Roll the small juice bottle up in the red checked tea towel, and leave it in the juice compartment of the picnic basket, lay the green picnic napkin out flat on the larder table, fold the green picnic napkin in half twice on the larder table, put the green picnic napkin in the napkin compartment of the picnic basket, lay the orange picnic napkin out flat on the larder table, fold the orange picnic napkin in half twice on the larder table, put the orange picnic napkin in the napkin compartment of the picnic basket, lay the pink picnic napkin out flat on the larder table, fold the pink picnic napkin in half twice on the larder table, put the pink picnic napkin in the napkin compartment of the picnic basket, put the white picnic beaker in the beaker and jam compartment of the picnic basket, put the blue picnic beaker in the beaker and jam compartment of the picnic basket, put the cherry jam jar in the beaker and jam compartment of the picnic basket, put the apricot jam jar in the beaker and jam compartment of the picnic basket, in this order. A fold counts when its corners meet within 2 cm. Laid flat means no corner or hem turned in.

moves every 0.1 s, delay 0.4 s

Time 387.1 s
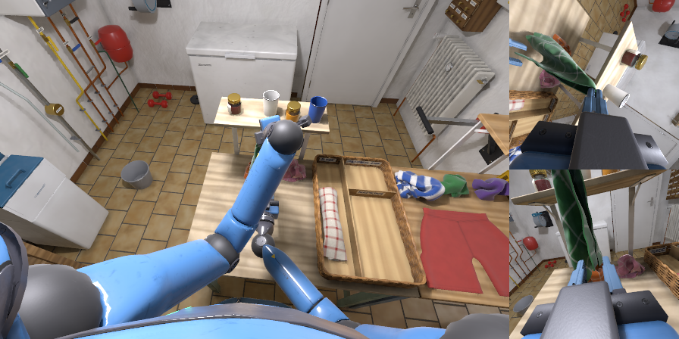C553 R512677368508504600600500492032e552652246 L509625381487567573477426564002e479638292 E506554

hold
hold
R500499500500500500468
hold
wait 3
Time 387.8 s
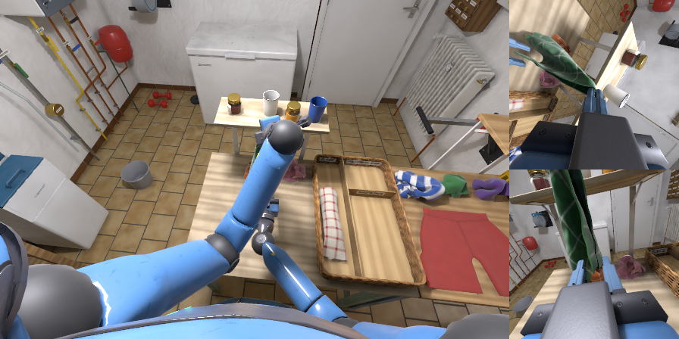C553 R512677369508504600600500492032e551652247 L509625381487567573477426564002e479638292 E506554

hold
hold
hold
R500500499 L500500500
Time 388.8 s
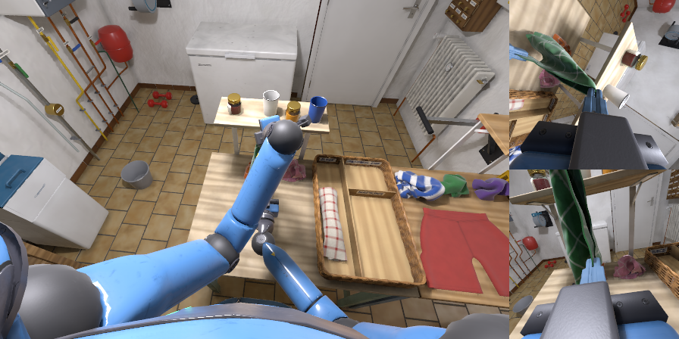C553 R512677369507504600600500493002e551652247 L509625381487568573476427564002e479638292 E506554

R501498496494492493500 L479506502496495487500
R501497496494492493500 L479507502496495487500
R501496496493491492500 L480508501495494487500
R501495497493491492500 L481508501495494487500
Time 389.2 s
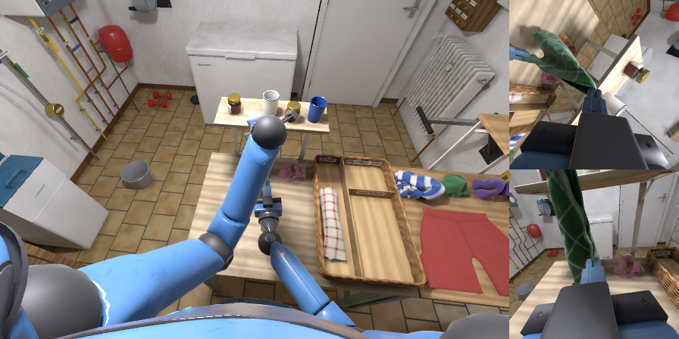C553 R512676367499512599600492503002e554653243 L502627381492573568463434566002e475639294 E506554

R501496497494492493500 L481508502496495488500
R500496496494492493500 L481509501496495487500
R499495496493491492500 L481509501495495487500
R499494497493491492500 L482509501495495487500
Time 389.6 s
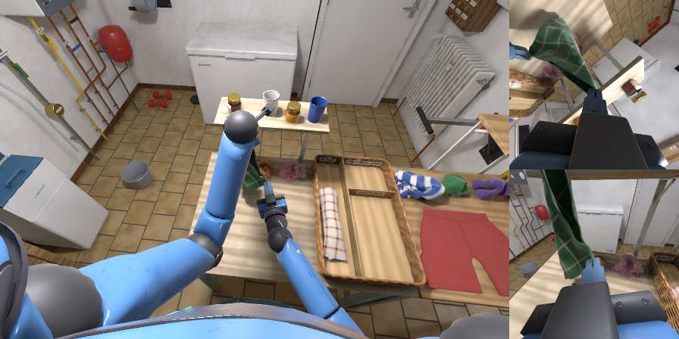C553 R513675366488523597597482517002e557652238 L493630382502578563445448566002e468641295 E506554

R499494497493491493500 L483510500496495487500
R498493497493491493500 L483510500496495487500
R498493497493491492500 L482511500495495487500
R498493498493491492500 L482512499495495487500
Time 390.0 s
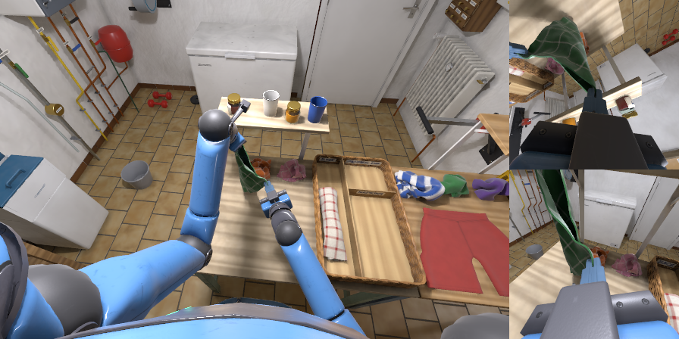C553 R513673364479534591591474531002e557652236 L485634383513581558432465564002e461642295 E506554

R497493498493491493500 L483511499496495488500
R497492498493492493500 L484511500496495487500
R497491498493491493500 L484512500495494487500
R497491499493491493500 L484511499496494487500
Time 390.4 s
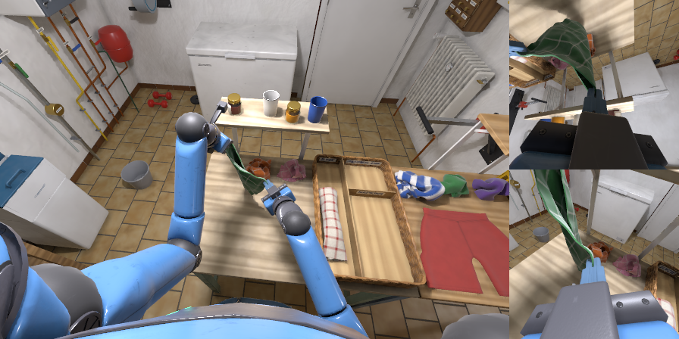C553 R512670363472547584583468546002e556652238 L477639383525581553422485560002e454644293 E506554

R498491499494492493500 L485511498496495487500
R497491499493492492500 L485512498496495487500
R496490499493491492500 L485512498495495487500
R496490499493491493500 L486513498495495488500
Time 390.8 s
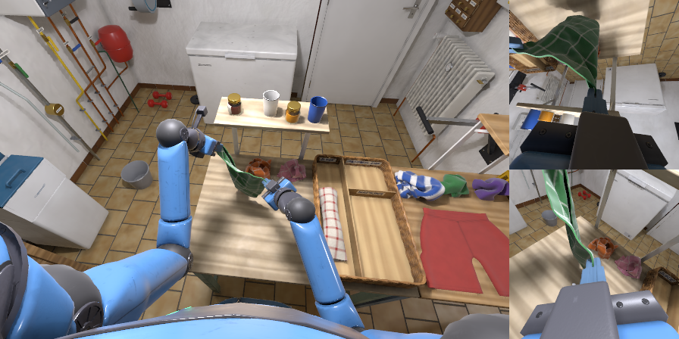C553 R511666362466558574572465560002e554653243 L470644383537578550416505554002e448646290 E506554

R496491500493492493500 L487514498496495488500
R495490500493492493500 L488513498496495488500
R495490500494492494500 L488512497496495488500
R496492500495494495500 L490510497497496490500
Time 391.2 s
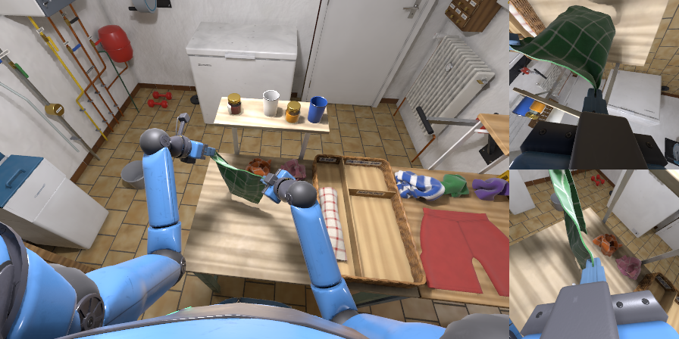C553 R509662361465571561558465574002e551652255 L462650382549573548415528545002e443647285 E506554

R496495499496496496500 L493507498498497494500
R498497499498497498500 L496503499499499497500
L499501500
hold
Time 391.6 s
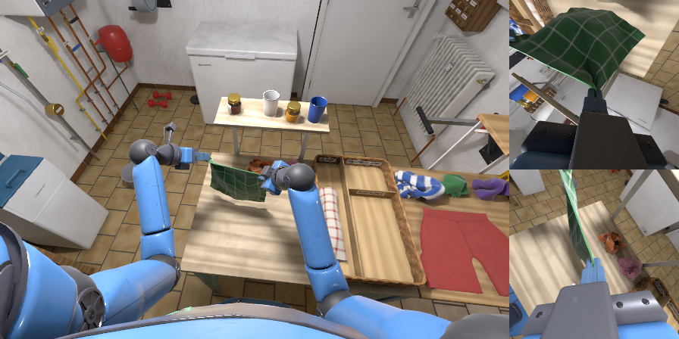C553 R507658361466579550546467583002e548650264 L457656381558566548419545537002e441648282 E506554

L500500500500499500500
L499500500
R500500499500500499500
hold
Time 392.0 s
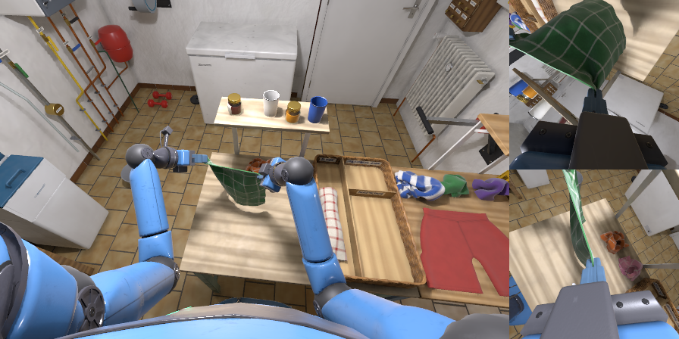C553 R506657361466581548543468584002e547649266 L456657381560564548420548536002e440648281 E506554

R500499500
hold
hold
hold
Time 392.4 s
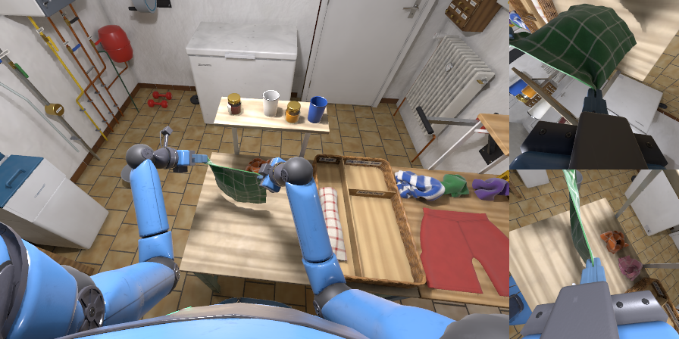C553 R506657361466581548543468584002e547649266 L456657381560564548420548535002e440648281 E506554

hold
hold
hold
hold
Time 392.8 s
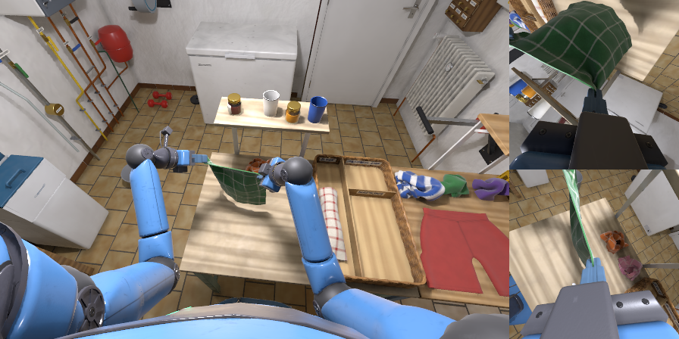C553 R506657361466581548543468584002e547649266 L456657381559564548420548535002e440648281 E506554

hold
hold
R500500500 L500500500
R500501501 L500501501
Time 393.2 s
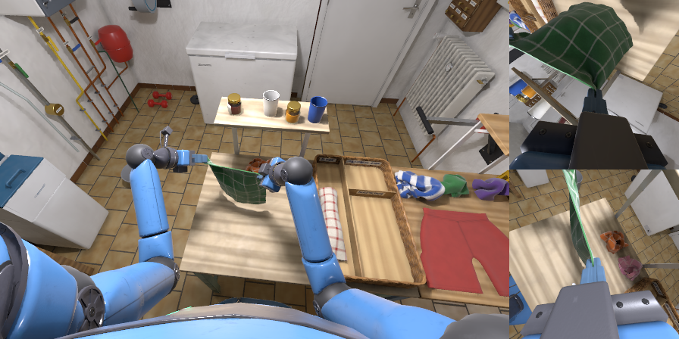C553 R506657361466581548543468584002e547649266 L456657381559564548420548535002e440648281 E506554

R500503505 L500503504
R501505509500499500500 L501505507
R501508513501499499500 L501508510
R501511515501499499500 L501510512
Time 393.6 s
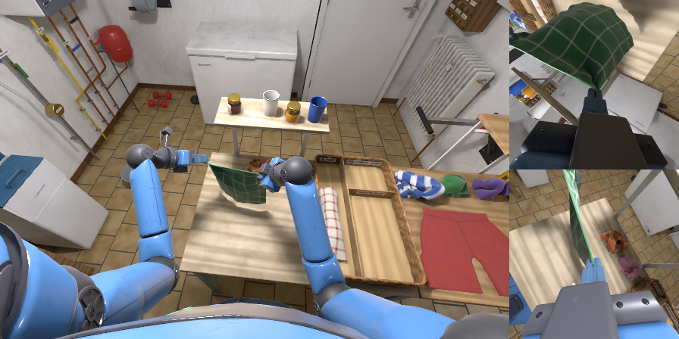C553 R506658362466581548543468584002e547649266 L456657381559564548420548535002e440648281 E506554

R501511517501499499500 L501511512
R502510517501498498500 L501512512
R502511515501498498500 L501512511499500500500
R502513511502499499500 L501512508
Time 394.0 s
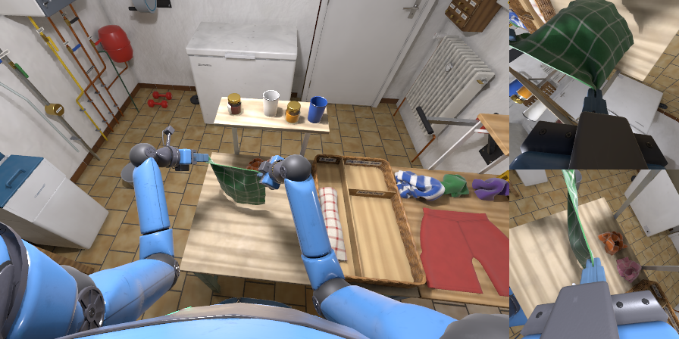C553 R507661366467581548542467585002e547649268 L457660385559564548420548535002e440648283 E506554

R502515504503499499500 L501514500
R502517495503499498500 L502517492499499499500
R501519487503500498500 L502519484499498498500
R501521482503500499500 L501521479499498498500
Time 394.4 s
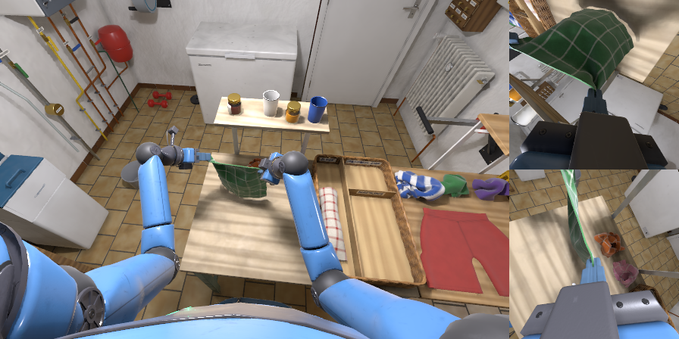C553 R508667374467581549539464585002e547647272 L457666390560565547420548535002e440646287 E506554

R501521481504499499500 L500521477498498498500
R501522481504499499500 L500521477498498498500
R502522482503499499500 L501522478498498499500
R502522482503499498500 L501522478498498499500
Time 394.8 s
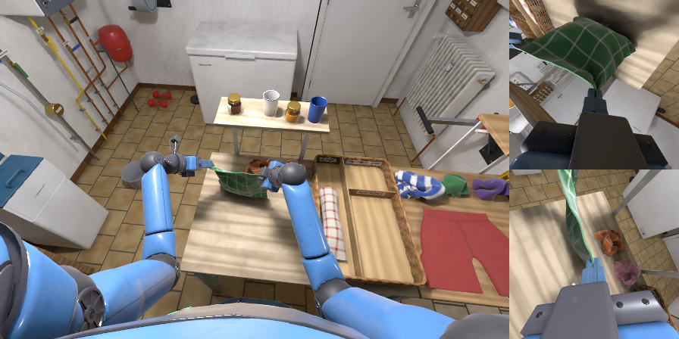C553 R508676369469579552538460583002e548650264 L458675384560564548420550532002e441649280 E506554

R501521481504500498500 L500521479498498498500
R500521480504500499500 L499521479498498498500
R501521480503499499500 L500521478498498499500
R502522481503499498500 L501521478498497499500
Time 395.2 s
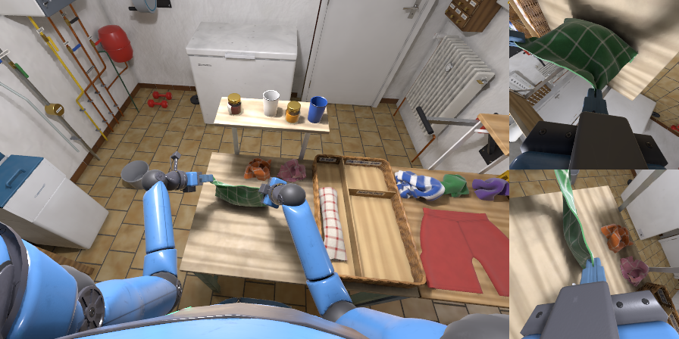C553 R509684362470577555536455582002e550652256 L458684376560565547420553529002e443651272 E506554

R502522481504498497500 L501521479497497498500
R502522481504497497500 L502522479497496498500
R502521482504496496500 L502522478497496498500
R502521483504496496500 L502522477496495498500
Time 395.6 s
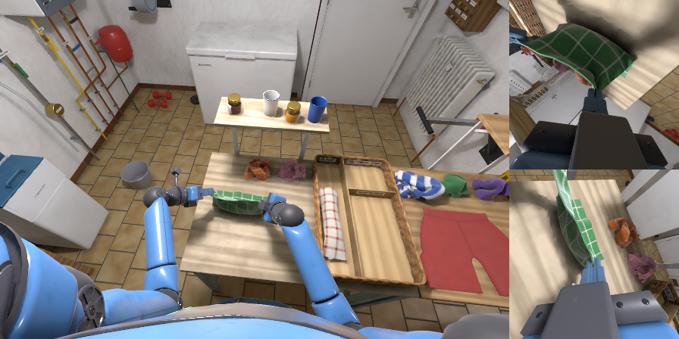C553 R509694354471575559534450580002e554653245 L458693366560565548420555525002e445652263 E506554

R503522482504496496500 L501522477496495499500
R504523482504496496500 L501523478497495499500
R503523482503496496500 L502522478497495498500
R503522483503496496500 L503521478496496498500
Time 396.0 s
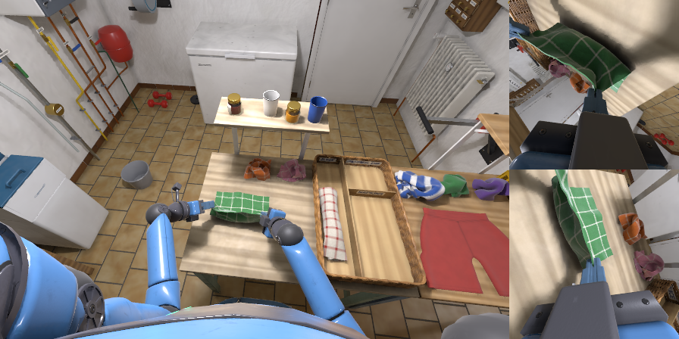C553 R510703346472573562527444578002e557652236 L458703356559565548421559517002e447653254 E506554

R504521483503496496500 L502520479496496498500
R503518483503496496500 L502518480497496498500
R502514485 L502515481497496499500
R500511487502499499500 L501512483498497499500
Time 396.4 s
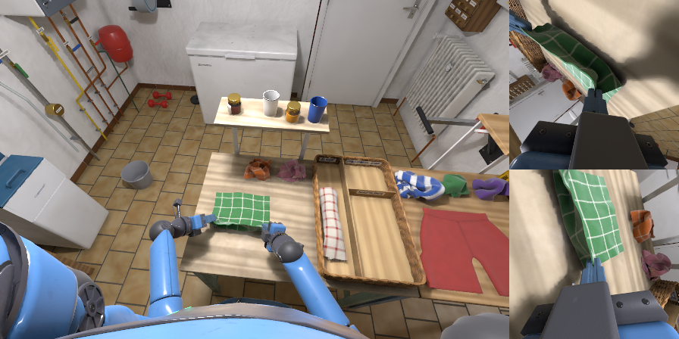C553 R511714338473571565519438576002e560652230 L459713347557566549421561508002e450652246 E506554

R499507490 L500507488499498499500
R500505492 L500504491499499499500
R500503495 L500502496
L500501499499500500500
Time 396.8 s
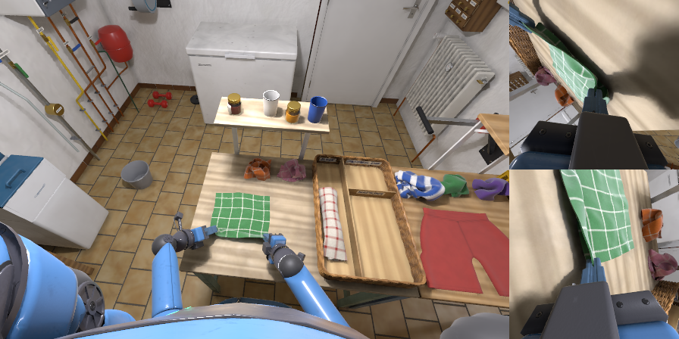C553 R512721331473570566513435575002e563651226 L460720338555567549423563501002e453651240 E506554

hold
L500500500
hold
hold
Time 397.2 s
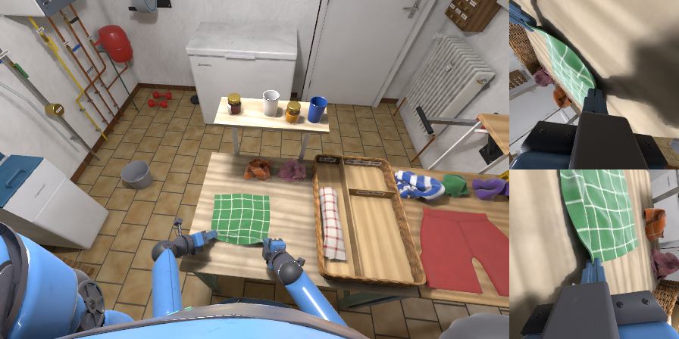C553 R512723328473570567512434574002e565650225 L460722335556567549423564499002e454651238 E506554

R500500500500500500516
hold
hold
hold
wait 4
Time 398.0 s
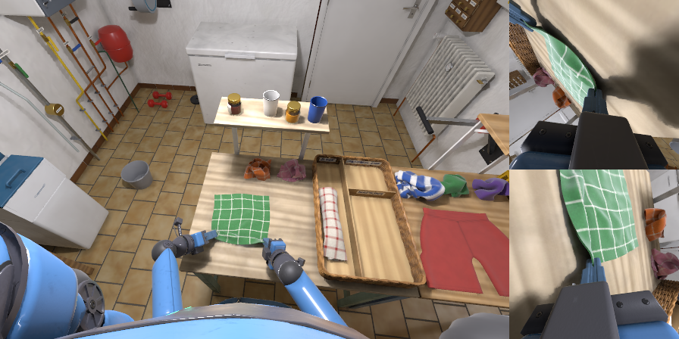C553 R512723328473570567513434574012e565650225 L460722335555567549423564499002e454651238 E506554

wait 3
R500499499 L499500499
R500498498 L499500498499500499500
R501497497 L499499497497501497500
R502496495 L498499496495502496500
R502494494 L497500494493503495500
R502492493 L497500492492503495500
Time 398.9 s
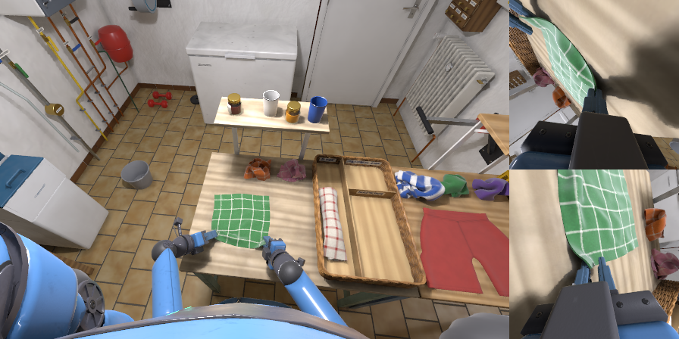C553 R512723328473570567513434574018e565650225 L460722334556567549423564499002e454651238 E506554

R503491493 L497500492492503495500
R503491493 L497500492492503495500
R503492494 L498500493492503496500
R502491496 L498500494493503497500
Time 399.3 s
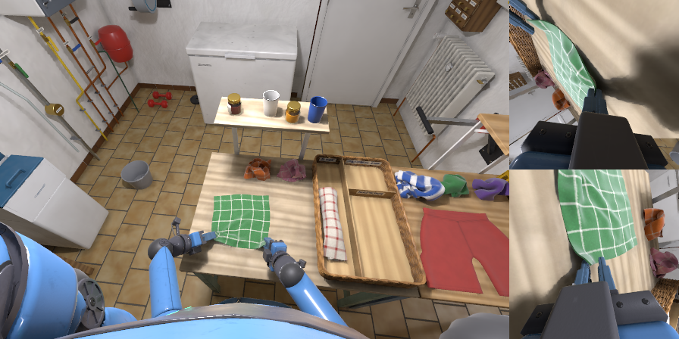C553 R513721325473570567512434574018e567649222 L459722332562567541428569496002e453652242 E506554

R502491495 L498500494493502497500
R501493495 L498499495494502497500
R501494497 L498499497496502498500
R501496499 L499500498497501499500
